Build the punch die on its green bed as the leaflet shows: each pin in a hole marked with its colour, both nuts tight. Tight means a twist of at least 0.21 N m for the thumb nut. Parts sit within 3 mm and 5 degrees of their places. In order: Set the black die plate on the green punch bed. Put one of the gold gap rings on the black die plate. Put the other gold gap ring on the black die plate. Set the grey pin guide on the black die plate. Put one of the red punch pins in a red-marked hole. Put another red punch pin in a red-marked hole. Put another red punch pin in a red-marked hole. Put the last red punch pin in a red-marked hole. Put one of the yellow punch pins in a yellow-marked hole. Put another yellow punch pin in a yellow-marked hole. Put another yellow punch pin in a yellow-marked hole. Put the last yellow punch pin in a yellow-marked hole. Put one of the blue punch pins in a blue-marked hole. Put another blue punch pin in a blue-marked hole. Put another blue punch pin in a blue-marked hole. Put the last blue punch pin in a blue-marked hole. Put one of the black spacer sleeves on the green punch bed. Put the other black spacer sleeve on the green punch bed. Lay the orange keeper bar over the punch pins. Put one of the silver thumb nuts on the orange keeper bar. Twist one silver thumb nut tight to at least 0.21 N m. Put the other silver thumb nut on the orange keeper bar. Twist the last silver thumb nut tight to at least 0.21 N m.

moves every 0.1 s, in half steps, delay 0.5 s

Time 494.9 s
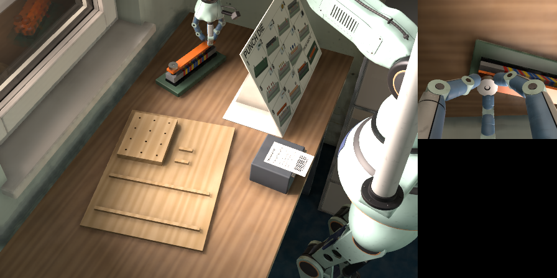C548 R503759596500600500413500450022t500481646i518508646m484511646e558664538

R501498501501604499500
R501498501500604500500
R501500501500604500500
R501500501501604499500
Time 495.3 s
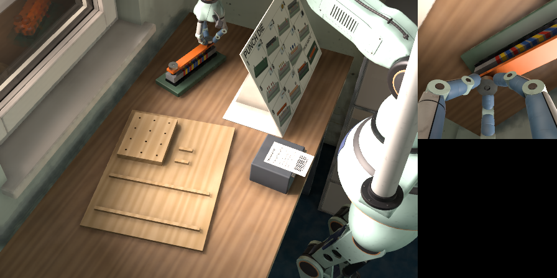C548 R502759596500600500404500527022t500481647i517508646m484511646e558664538

R501498501501606499500
R501498501500604500500
R503500500500604500500
R503500500501604499500t500514493i483493491m517488490
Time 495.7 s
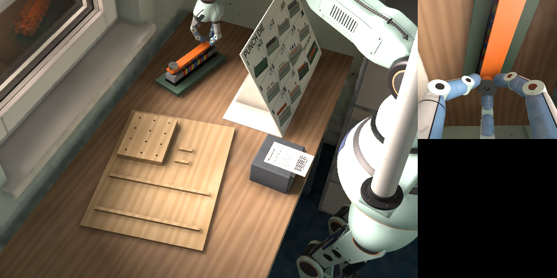C548 R502759596500600500450500587023t500481647i516509646m483510646e558664538

R501498499501604499500
R501498499500604500500
R501498499500604500500
R501498499501604499500
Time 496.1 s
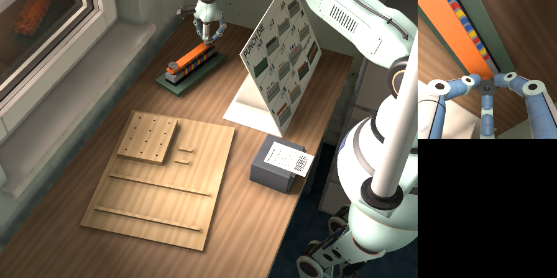C548 R502759596500600500517500599022t500481647i516509646m482510646e558665538

R501500499501606499500
R501498499500606500500
R500498497500606500500
R500500497501598499500
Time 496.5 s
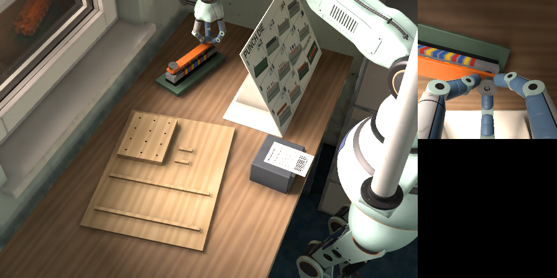C548 R502759597500600500586500550022t500481646i516509646m483510646e558665538

R500498497501560499500
R499498499500522500500
hold
hold
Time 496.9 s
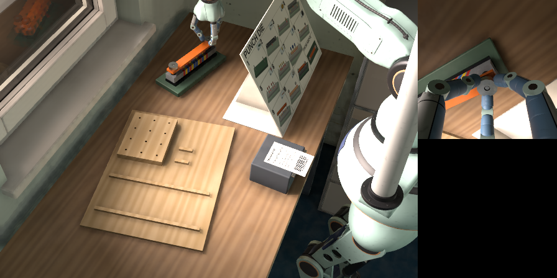C548 R502759597500600500599500484022t500481646i516509646m483510646e558664538

R499498499500496500500t500510496i487494494m513490493
R499498499500488500500t500504499i495498498m504497498
R499498499500452500500t500499500i501500500m499501500
R500500497499416501500t500497500i503501500m498502500
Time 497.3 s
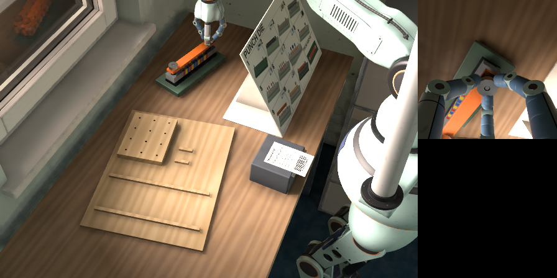C548 R503759597500600500580500440022t500481646i516509646m483510646e558664538

R500500497497398500500t500496500i503501500m497502500
R500500500500392500500
R500500500500394500500
R500500500499394501500
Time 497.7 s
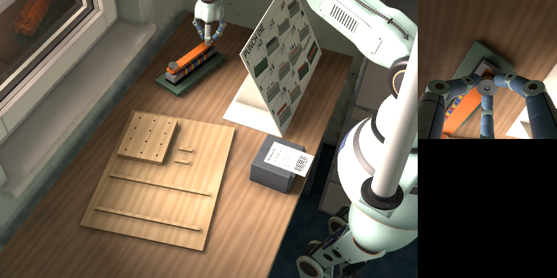C548 R503759597500600500585500447024t500480647i517510646m482510647e558664538

R500500500499396501500
R500500500500394500500i501501500
R500500500500396500500t500499500
R500500500499394501500
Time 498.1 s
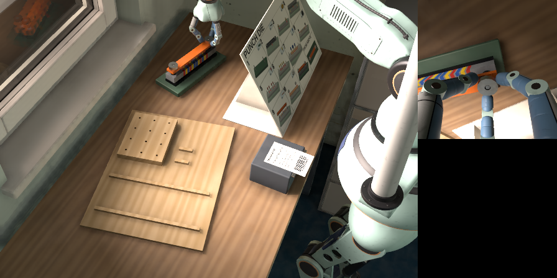C548 R502759596500600500598500520031t500476647i520511647m479512647e558664538

R500500500499394501500i501501500
R500500500499394501500
R500500500500394500500
R500500500500396500500
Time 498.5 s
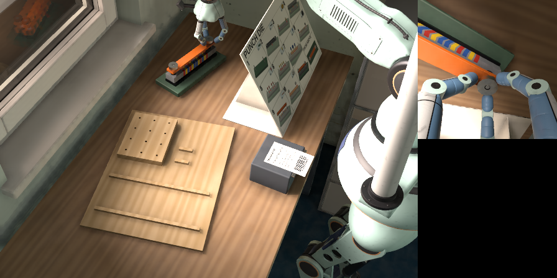C548 R502759596500600500555500583032t500476647i520511647m479513647e558664538

R500500500500394500500
R500500500499394501500
R500500500499396501500
R500500500500396500500
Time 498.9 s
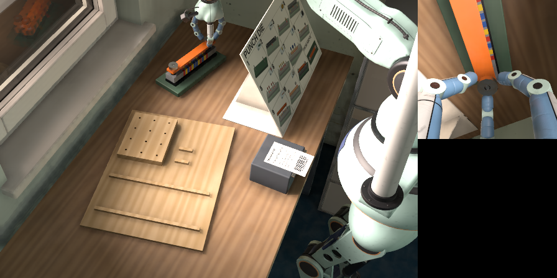C548 R502759596500600500480500598034t500475647i521512647m479513647e558664538

R500500500500394500500
R500500500500394500500
R500500500500396500500
R500500500499396501500
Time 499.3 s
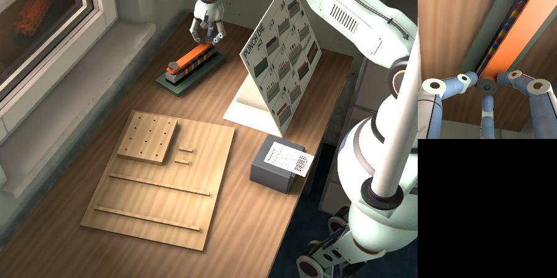C548 R502759596500600500416500555034t500475647i522513647m479513647e558664538

R500500500499396501500
R501500499500394500500
R501500499500394500500
R500500500500394500500
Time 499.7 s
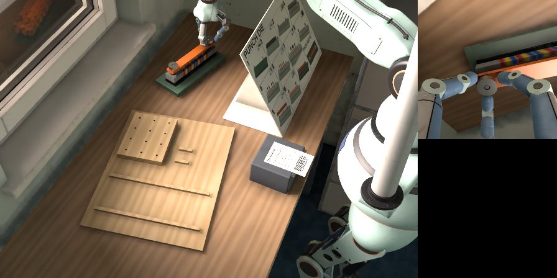C548 R502759596500600500402500479034t500475647i522513647m479513647e558664538

R500500500500394500500
R500500500499396501500
R500500500499396501500
R500500500500402500500
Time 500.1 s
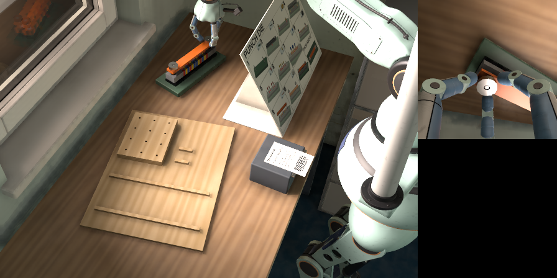C548 R503759596500600500437500422034t500475647i522513647m479513647e558664538

R500500500500440500500
R500500500500476500500
hold
hold
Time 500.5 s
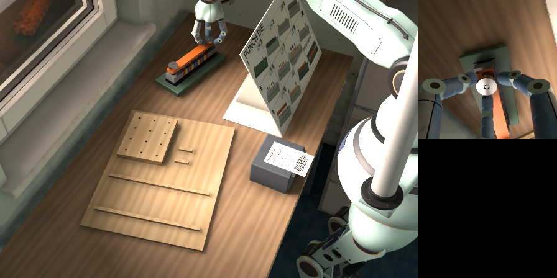C548 R503759596500600500521500402034t500475647i522513647m479513647e558664538

R500500500500504500500t500506500i496497500m505497500
R500500500500506500500
R500500500500506500500t500506500i496497500m505497500
R500500500500512500500t500500499i495498500m505497500
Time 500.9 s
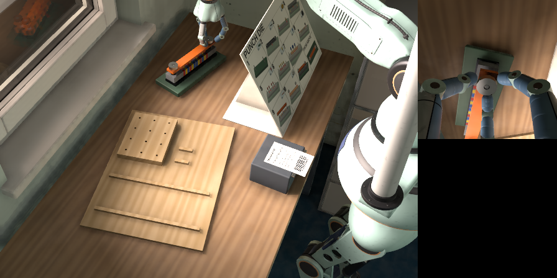C548 R503759596500600500556500417034t500475647i522513647m479513647e558664538

R499500499500546500500t500503499i499500500m502499499
R499502499500584500500t500509496i492496496m508495495
R500502500500602500500t500514494i486493492m513491492
R500500500501604499500t500517493i482491490m516489491
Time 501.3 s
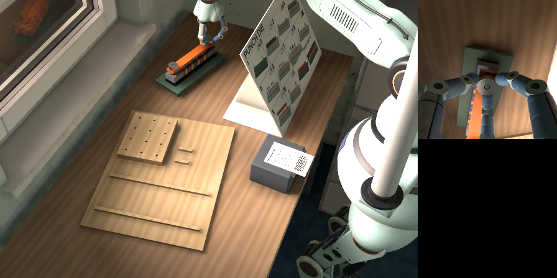C548 R503759596500600500553500415027t500478648i519510647m482511647e558664538

R499500499501606499500t500516493i482491491m516489491
R497500500500604500500i483493491
R497500500500604500500
R497500500500606500500m515488491
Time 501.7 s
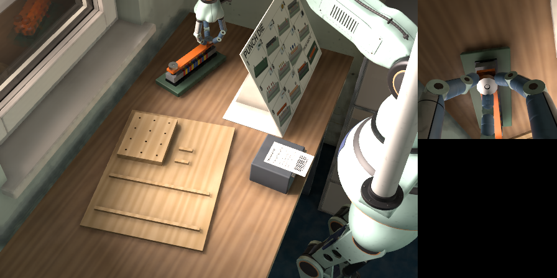C548 R502759596500600500513500401024t500479647i518509647m484510646e558664538

R497500500501606499500
R499500501501606499500
R499500501500604500500
R499500501500604500500i481495491
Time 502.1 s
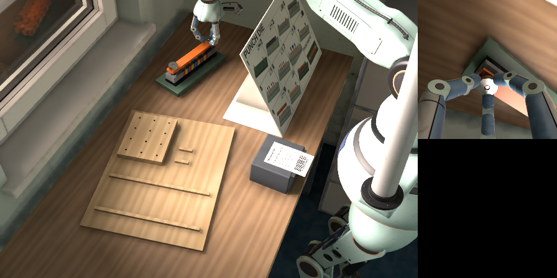C548 R502759596500600500440500420021t500481646i517508646m485510646e558665538

R499500501500606500500
R499500501500606500500
R499500501500604500500
R500500503501604499500
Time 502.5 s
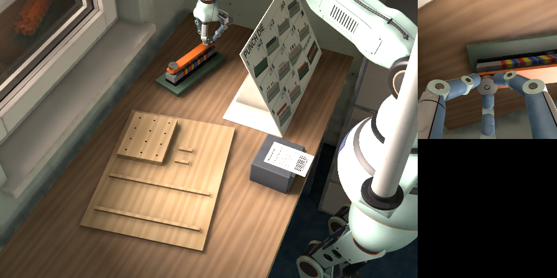C548 R502759596500600500401500487022t500480647i518507646m484510646e558665538

R500500503501604499500
R500500503500604500500
R500500503500604500500i481495491m516487490
R501500501501604499500
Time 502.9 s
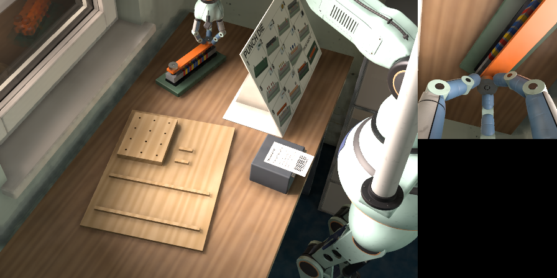C548 R502759596500600500421500561022t500480647i517508646m484510646e558665538

R501500501501604499500
R501500501501606499500
R501500501501606499500i480497491m515485490
R503500500500600500500
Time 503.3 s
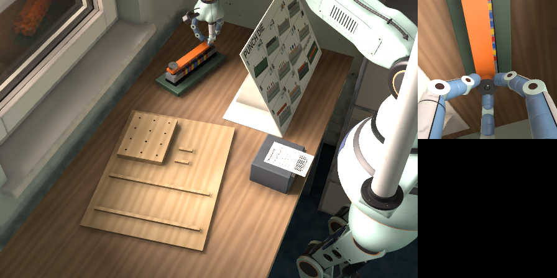C548 R502759596500600500478500597022t500480647i517508646m484510646e558665538

R503500500501576501500i480500491m512484491
R503500500501550499500i479500491m510482491
R500500500501538499500m508481492
R500500500500536500500
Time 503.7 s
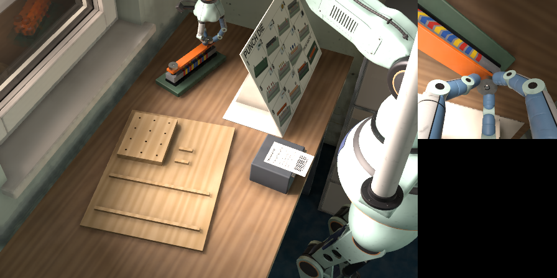C548 R502759597500600500561500579022t500481647i518506646m485512646e558665538

R499500499500536500500i485495493
R499500499500536500500
R500500500500490500500
Ri482496491m506480492
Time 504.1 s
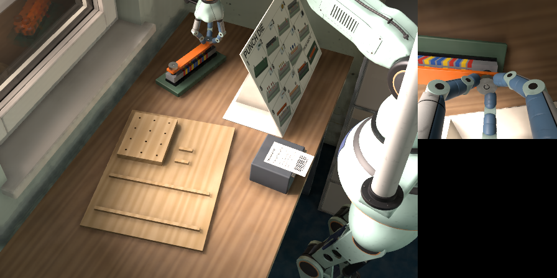C548 R503759597500600500592500540018t500481646i515509645m488511645e558664538

hold
Rt501515493i484493492
hold
Rt500510496i490496496m508492496
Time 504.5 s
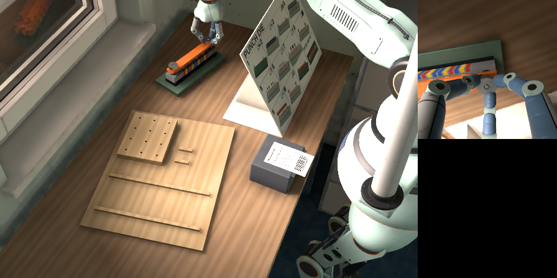C548 R503759596500600500598500520019t500481647i515509646m489512645e558664538

Rt500502499i498499499m501498499
Rt500499500i501501500m499500500
Rt500497500i502502500m496500500
Rt500496500i503502500m496500500
Rm496501500
Rt500499500i502501500m497500500
Ri502500500m497500500
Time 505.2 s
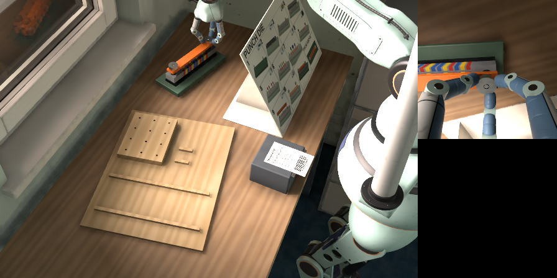C548 R503759596500600500595500530024t500478647i516511646m486513646e558664538

Rt500500499
Rm498500500
Ri501500500
Ri501500500
hold
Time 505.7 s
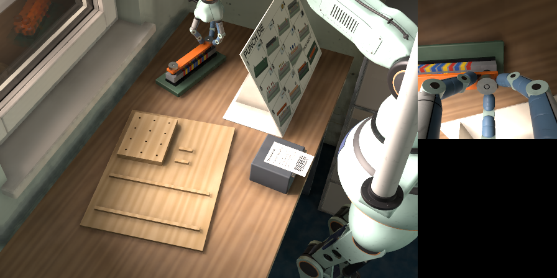C548 R503759596500600500596500529032t500474647i519513646m481513646e558664538

Ri501500500
hold
R499498501
hold
R500498500
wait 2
Rt500496500i504502500m495502500
Rt500488500i511506500m488506500
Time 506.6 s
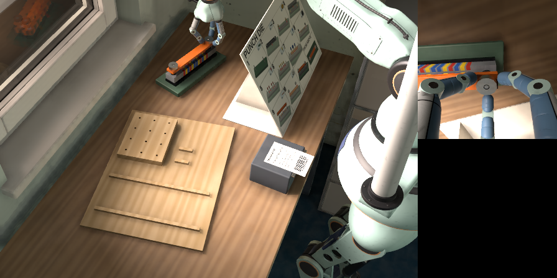C548 R503759597500600500596500529034t500474646i522513646m479513646e558664538

hold
Rt500492500
hold
hold
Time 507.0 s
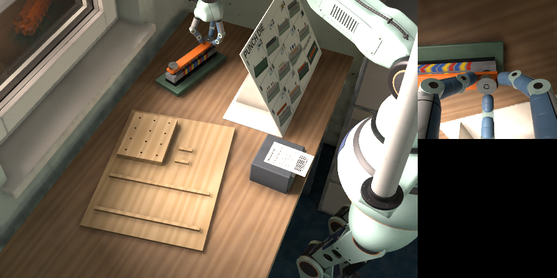C548 R503759597500600500596500529034t500474646i522513646m479513646e558664538

R500498500
R500480500
R499458499
R496434490500496500500
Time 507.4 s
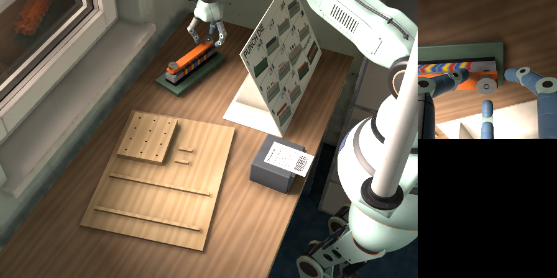C548 R503759597500600500596500529059t500462646i532519647m468519646e558664538

R490416476500492500500
R481414454500488500500
R472424431500484500500
R464434416499482499500
R461446407499482499500
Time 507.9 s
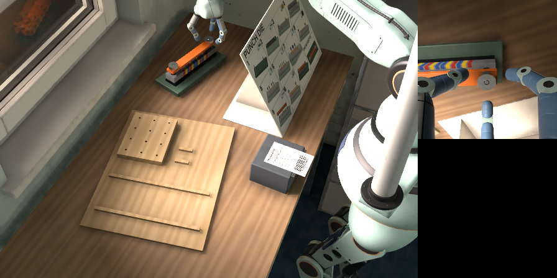C548 R503755597500600500596500529059t500462646i532519647m467519646e559661538

R458460402499482499500
R458468399500482500500
R457478398500482500500
R458486399497484500500
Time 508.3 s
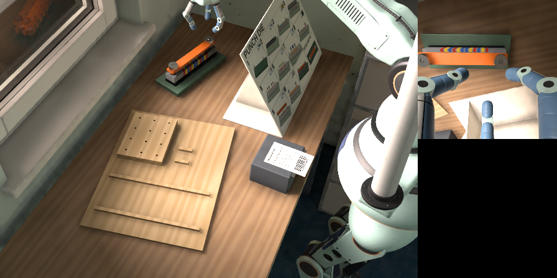C548 R499737587499600501593500537059t500462646i532519647m467519646e559647531

R461496407497486500500
R467504424500490500500
R476512444500492500500
R484518462
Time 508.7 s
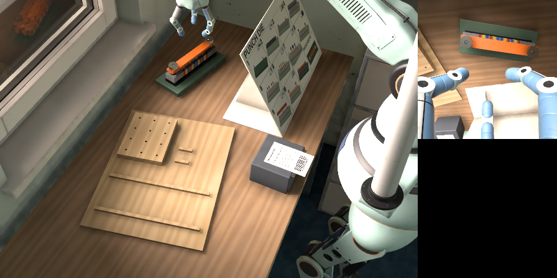C548 R491729569500600500588500548059t500462646i532519647m467519646e557636519

R493514482
hold
R500500500
hold
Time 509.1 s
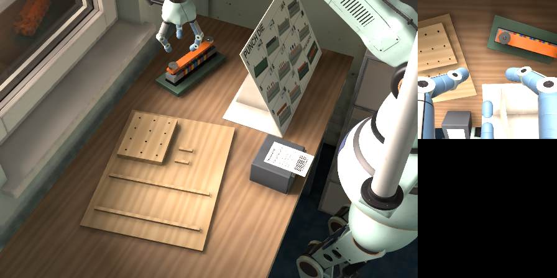C548 R482727546500600501581500559059t500462646i532519647m467519646e554632509

R500500500500498500500
hold
hold
hold
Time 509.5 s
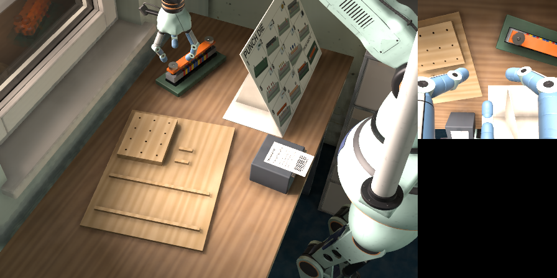C548 R480729541500600500580500560059t500462646i532519647m467519646e552632507

hold
hold
hold
hold
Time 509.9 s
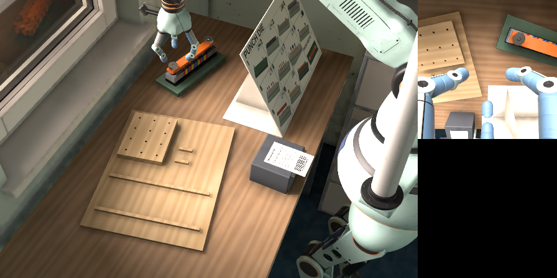C548 R480729541500600500580500561059t500462646i532519647m467519646e552632507

hold
hold
hold
hold
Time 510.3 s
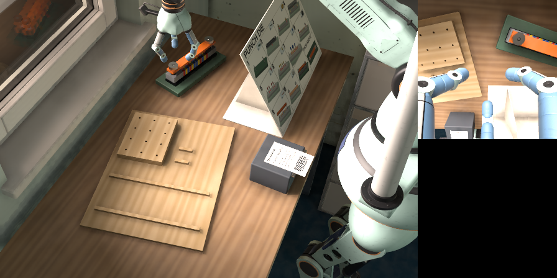C548 R480729541500600500580500561059t500462646i532519647m467519646e552632507

hold
hold
hold
hold
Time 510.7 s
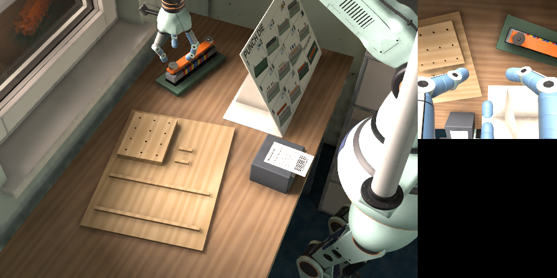C548 R480729541500600500580500561059t500462646i532519647m467519646e552632507

done
